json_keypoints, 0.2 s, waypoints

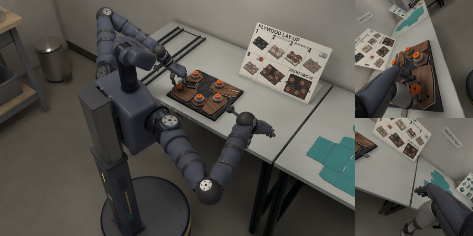R 381 -419 155, 0 0 -100, 100 0 0, 96, tips 15 -12 123, 21 106 124, 4 106 125, -13 107 122, -28 104 102. L 415 151 66, 0 0 -100, -59 81 1, 24, tips 15 -26 124, 24 -65 125, 6 -66 125, -10 -42 56, -22 -42 51. Base. Camera -476 -1035 1351, 41 56 -72, 78 -62 -4
{"right": {"points": [381.3, -419.2, 275.1, 323.2, -419.2, 155.1, 439.2, -419.2, 155.0], "thumb": [14.9, -12.1, 123.1], "index": [21.1, 105.7, 124.2], "middle": [4.0, 106.3, 125.3], "ring": [-12.5, 106.7, 121.6], "little": [-28.2, 104.4, 102.2]}, "left": {"points": [415.1, 150.9, 186.1, 401.8, 169.3, 66.2, 427.8, 133.6, 66.0], "thumb": [14.9, -26.5, 124.2], "index": [24.3, -65.2, 125.5], "middle": [5.8, -66.1, 125.1], "ring": [-9.9, -41.7, 56.2], "little": [-22.0, -41.8, 50.9]}, "base": [0.0, 0.0, 0.000]}

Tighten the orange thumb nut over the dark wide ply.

{"right": {"points": [381.4, -418.9, 275.0, 323.4, -418.9, 155.0, 439.4, -418.9, 155.0], "thumb": [14.9, -12.0, 123.1], "index": [21.1, 105.6, 124.2], "ring": [-12.6, 106.7, 121.6]}, "left": {"points": [415.7, 151.1, 186.2, 409.6, 165.0, 66.3, 421.1, 138.3, 66.1], "thumb": [16.6, -42.2, 120.4], "index": [22.8, -57.1, 123.2], "middle": [5.8, -59.2, 122.8], "ring": [-10.0, -42.8, 55.6], "little": [-21.7, -41.9, 50.7]}, "base": [-0.2, 0.0, 0.001]}
